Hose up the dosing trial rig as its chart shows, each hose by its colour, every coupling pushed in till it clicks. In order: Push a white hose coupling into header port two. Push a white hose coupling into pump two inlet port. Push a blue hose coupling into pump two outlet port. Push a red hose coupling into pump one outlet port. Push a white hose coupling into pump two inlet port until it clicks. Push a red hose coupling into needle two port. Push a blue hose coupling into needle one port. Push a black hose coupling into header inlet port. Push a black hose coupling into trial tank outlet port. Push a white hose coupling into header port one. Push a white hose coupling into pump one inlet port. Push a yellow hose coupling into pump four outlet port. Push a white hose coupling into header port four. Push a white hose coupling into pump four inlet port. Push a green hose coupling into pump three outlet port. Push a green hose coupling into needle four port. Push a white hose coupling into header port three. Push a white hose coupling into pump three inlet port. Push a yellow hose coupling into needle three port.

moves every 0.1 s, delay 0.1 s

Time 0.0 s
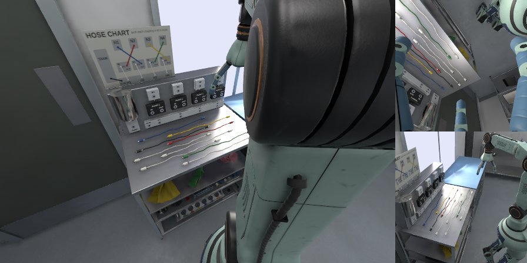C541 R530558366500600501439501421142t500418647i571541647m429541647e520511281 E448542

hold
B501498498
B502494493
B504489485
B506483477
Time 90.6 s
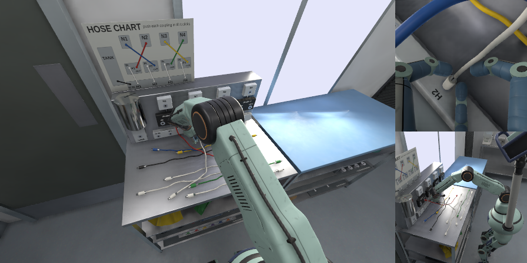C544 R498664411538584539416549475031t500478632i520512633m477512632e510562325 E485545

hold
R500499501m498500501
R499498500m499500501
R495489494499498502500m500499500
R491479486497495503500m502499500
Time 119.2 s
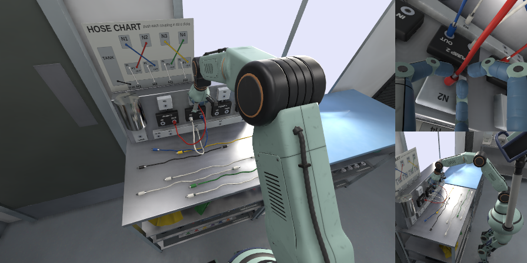C544 R497612413491594532404500472027t500478633i518511633m482511633e529537313 E485545

R501499497
Rt500501500
hold
R500498499
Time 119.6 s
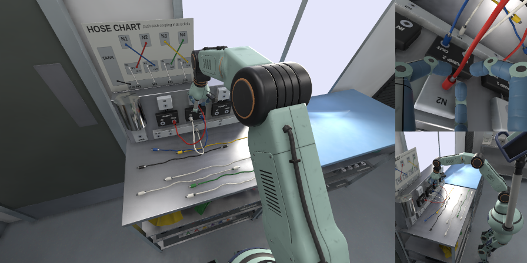C544 R498612411492596525404500472028t500478633i519511633m481511632e529538314 E485545

R498491491498499500500
R493486480495498500500
R483493469494497500500
R472507463493497501500
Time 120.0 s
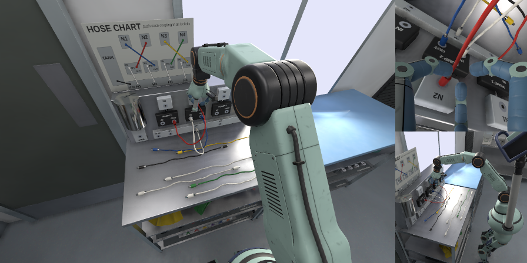C544 R494609403492598520405498469028t500478633i519511633m481511632e528535310 E485545

R462518464492497501500
R455525468492496500500
R450526475494496500500
R447525480495497500500
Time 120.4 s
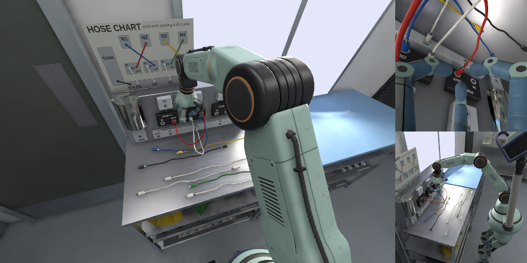C544 R479617390491599510406495465028t500478633i519511633m481511632e521536309 E485545

R446527486495497500500
R447531492496497501500
R451538498497497501500
R457543503498497501500
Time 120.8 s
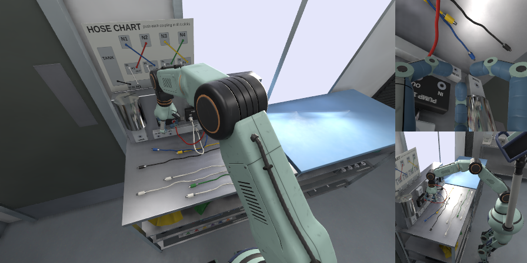C544 R453631385491600503408492461028t500478633i519511633m481511632e508549314 E485545

R467548508
R476549511499499501500
R485545511
R491539510
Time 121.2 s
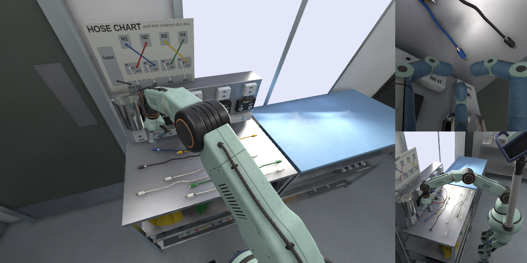C544 R442652388490600500409491459028t500478633i519511633m481511632e499568321 E485545

R495532509
R497525508
R499513505
hold
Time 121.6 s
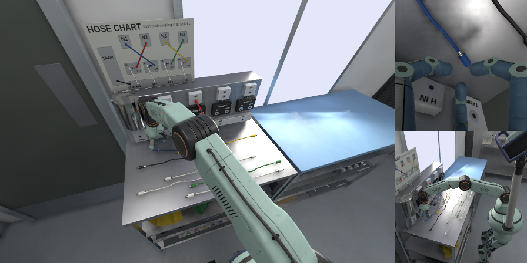C544 R440662391490600500409491459028t500478633i519511633m481511632e497578324 E485545

hold
R500500500
hold
R503505500500499500500
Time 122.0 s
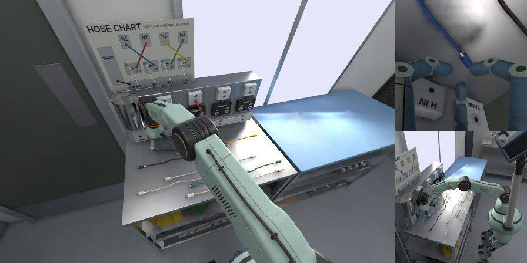C544 R440663391490599501409491459028t500478633i519511633m481511632e497578324 E485545

R509514500500498500500
R511522500
R509525500501499500500
R505523500
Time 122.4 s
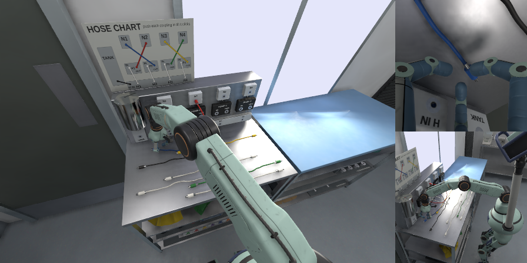C544 R444672391490599501410491457028t500478633i519511633m481511632e498578325 E485545

R502519500500499500500
R500513500
Rt500499501
R499505499
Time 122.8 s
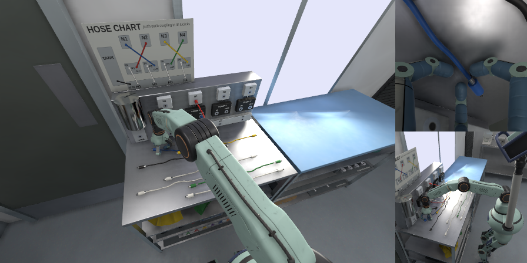C544 R444675392490599501410491457027t500479631i519511632m481511632e498581326 E485545

hold
Rt500498503
Rt500502502i496498500m504498500
Rt500503502
Ri496497501m504498500
Rt500502502i497498501m504498500
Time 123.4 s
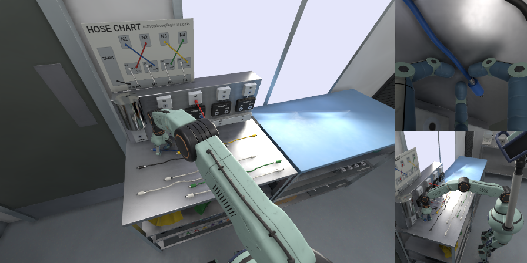C544 R444676392490599501410491456019t500483631i515509632m484509632e498581326 E485545

Rt500501502i497498501m504497500
Rt500502502i497498501m504497500
Rt500502502i496498501m504497500
Rt500502502i496498501m505498500
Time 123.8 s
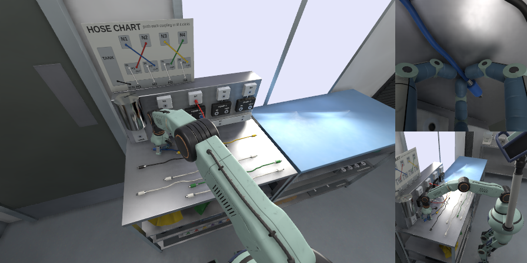C544 R444676392490599501410491456012t500486631i512507632m488506633e498581326 E485545

Rt500503502i496497501m505498500
Rt500503501i500499500m506498499
Rt500499501m506497499
Rt500498500m506497499
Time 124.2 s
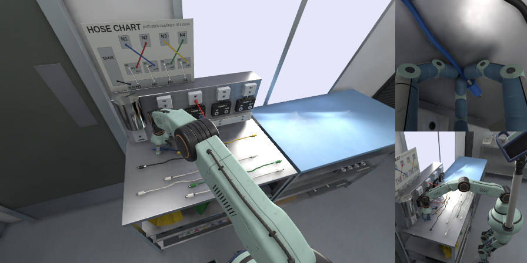C544 R444675392490599501410491457008t500487632i511507633m491504634e498581326 E485545

Rm506497499
R500505499m506498499
Rt500501500i498499499m503500498
Rt500503499i494498497m506498496
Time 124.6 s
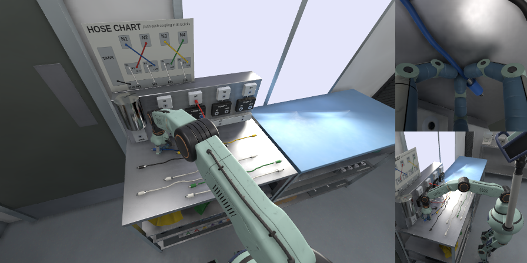C544 R444675392490599501410491457008t500486632i512506633m493503633e498581326 E485545

Rt500505497i491496494m508496493
Rt500505497m509496493
hold
Rt500504499
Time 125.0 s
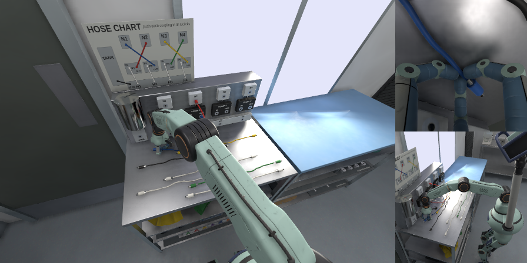C544 R444676392490599501410491457005t500488630i511505631m493502631e498581326 E485545

R500501500
R500498500
R502492496
R505484489t500502499i492497496m507497495
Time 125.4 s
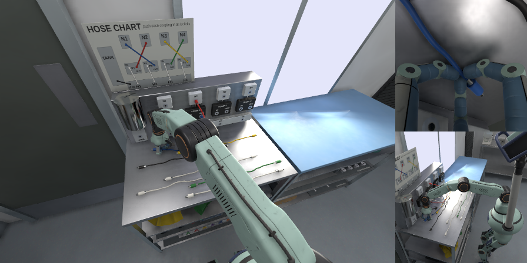C544 R445673390490599501410491457005t500489631i512505632m493502632e498579325 E485545

R511480479t500501500i495498498m505498497
R520480468t500500501i496499498m504499498
R528482460t500501500i495499498m505499498
R534486454t500502499i494498497m506498496
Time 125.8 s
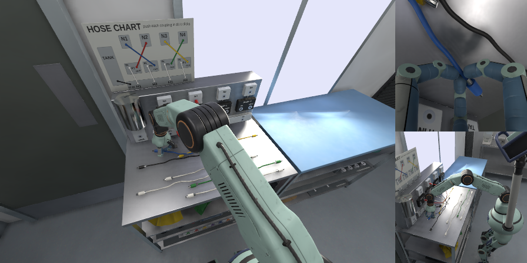C544 R454666376489599502410491456006t500488632i512505632m493502633e503558319 E485545

R538490451i493497496m507498495
R541493451t500503498i492497496m508497495
R543495453i491496495m509497494
R546497454t500504498i490496495
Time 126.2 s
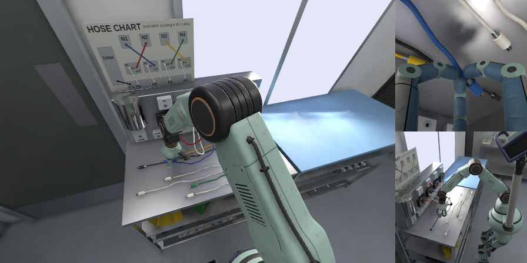C544 R472663355489599502410491456005t500488631i512505632m494502632e513539308 E485545

R548498458
R551499462
R553499468t500505497m509496493
R556498474
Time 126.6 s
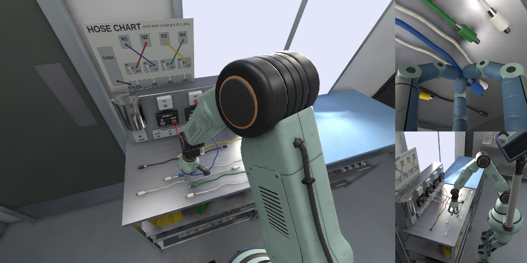C544 R495662340489599502411491456005t500489632i512505632m494502632e524528300 E485545

R558494480499501499500i490496494
R560490486499502499500
R558482492500504500500
R551470498500506500500
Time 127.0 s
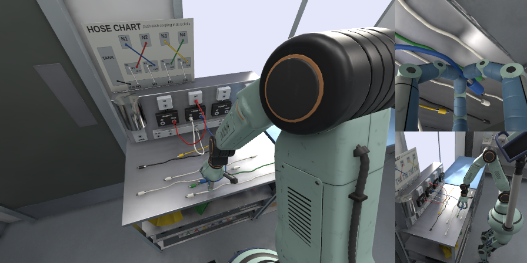C544 R517658335489599502409490459004t500489632i511505632m494502632e537521292 E485545

R537456502500509500500
R520446505499512500500
R502442507499515500500
R486442509500518500500
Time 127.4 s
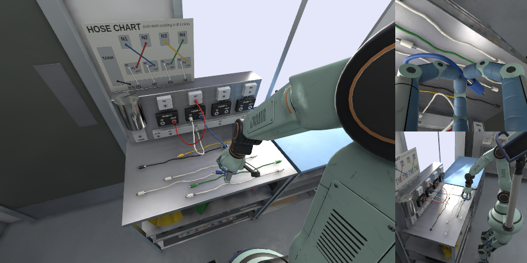C544 R527636336488599504404489475004t500489632i511505632m494502632e544513273 E485545

R472445513500521501500
R462454517500523501500
R454464524500525502500m509497494
R450475530501525502500
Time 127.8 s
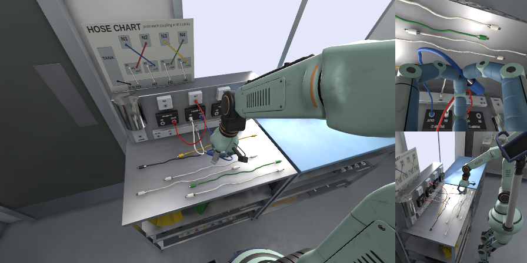C544 R509615345488599510402487513004t500489632i511505632m494502632e544511266 E485545

R448485535501524502500
R450493539502521502500
R451498542502520502500
R453501544502519501500
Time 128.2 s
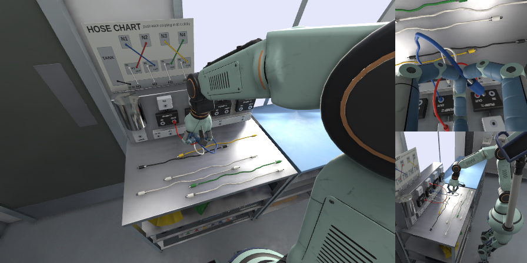C544 R491612359490598514410485540004t500489632i511505632m494502632e536516280 E485545

R455503546502518501500
R458505547502516501500
R462506545502513501500
R468506542502510501500
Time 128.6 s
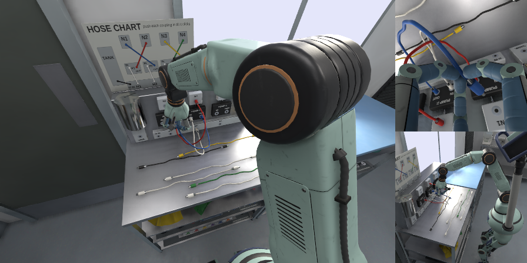C544 R471614380494598518423484561004t500489632i511505632m494502632e522527297 E485545

R475506538502508501500
R481506533502506501500
R486504527
R491503520501501501500
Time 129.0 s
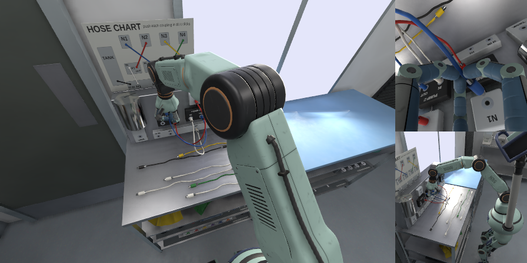C544 R464615392495598520427483567004t500489631i511505632m494502632e514539309 E485545

R496502513t500503498i491496495m508497495
R498501506i492497496m507498495
Rt500501499i495498497m505499497
hold
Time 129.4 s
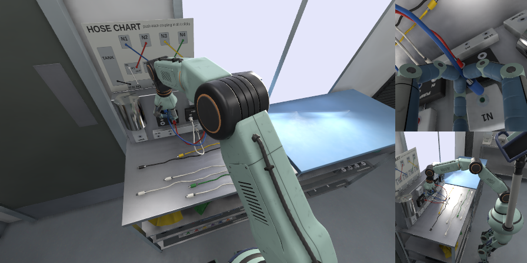C544 R463616396494598520428482567004t500489632i512505632m494501633e513542311 E485545

hold
hold
R499500504500504500500
R498499507500508500500
R498499508500509500500
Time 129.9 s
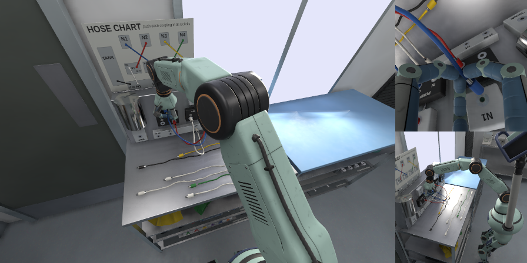C544 R462616397495598520431482570005t500489632i512505632m494501633e512544312 E485545

R498499508500508500500
R499501507
R500503506
R500502505
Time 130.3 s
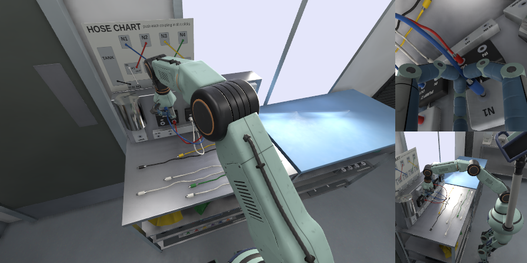C544 R462616400497598520437482576005t500489632i512505632m494501633e511547315 E485545

R500502505
R500501505
R499500505t500503499i493498497m506499497
R499499504i492498496m506499496
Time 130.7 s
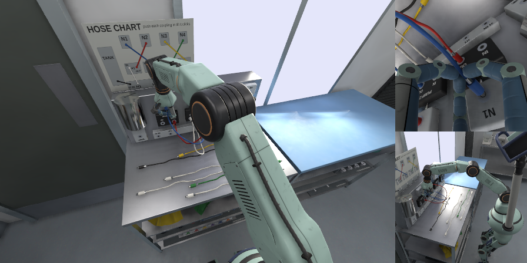C544 R462616402497598520437482576005t500488632i512504632m494500632e510549316 E485545

Rt500504498i491498496m507499496
Rt500505497i490498495m508499495
Rm509498494
Rt500506496i489497494
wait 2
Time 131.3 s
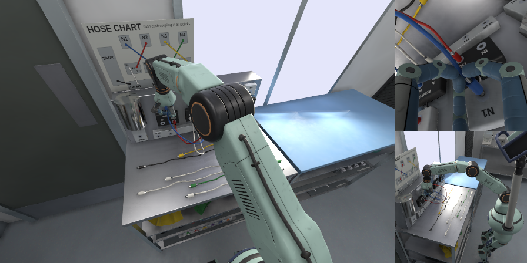C544 R462616402497598520437482575004t500488632i512503632m495499632e510549316 E485545

hold
Rm509499494
R500500502501500500500
R500498502505497501500
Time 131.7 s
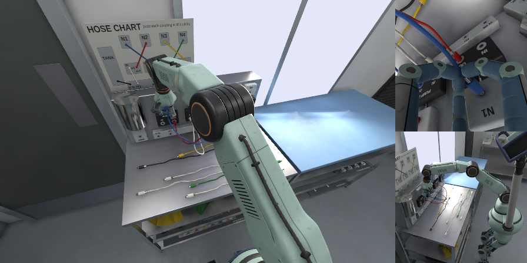C544 R462617402497598522436481575004t500488632i512502632m495499632e510549316 E485545

R499495502508494502500
R500492502510492502500
R499493503511492502500
R498495506512495503500
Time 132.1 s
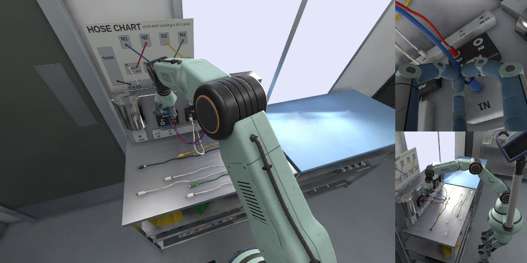C544 R461614403491593535430469564004t500488632i512502632m495498632e513541311 E485545

R496497508513498504500
R495499509511500503500
R495499510509500503500t500506497
R495499512
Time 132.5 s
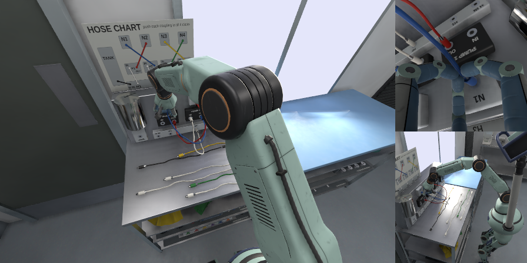C544 R460613406486587548431457558005t500488632i513500631m495497632e515537307 E485545

R496499513
R497499510
R497496509
R495498508
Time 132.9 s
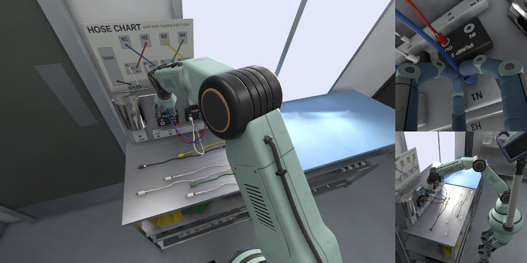C544 R460613407487587548431457558006t500487632i514498631m495497632e515537308 E485545

R493501507
R495503507
R498504508
R500502509
